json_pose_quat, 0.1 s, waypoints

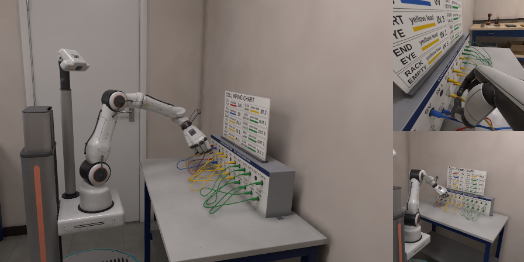R 694 51 126, 59 2 -80, -9 -99 -9, 0, tips 26 52 155, 26 78 157, 9 65 88, -14 62 79, -31 60 72. Base. Camera 16 -1390 573, 37 91 -20, 93 -37 4
{"arm": {"position": [0.694, 0.051, 0.126], "rotation": [0.028, -0.948, 0.055, -0.312], "gripper": 0.000, "thumb": [0.026, 0.052, 0.155], "index": [0.026, 0.078, 0.157], "middle": [0.009, 0.065, 0.088], "ring": [-0.014, 0.062, 0.079], "little": [-0.031, 0.060, 0.072]}, "base": [0.000, 0.000, 0.000]}

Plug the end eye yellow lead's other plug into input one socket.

{"arm": {"position": [0.695, 0.050, 0.127], "rotation": [0.029, -0.958, 0.057, -0.278], "thumb": [0.028, 0.063, 0.149], "index": [0.027, 0.069, 0.152], "middle": [0.009, 0.065, 0.089], "ring": [-0.015, 0.062, 0.078], "little": [-0.031, 0.060, 0.071]}}
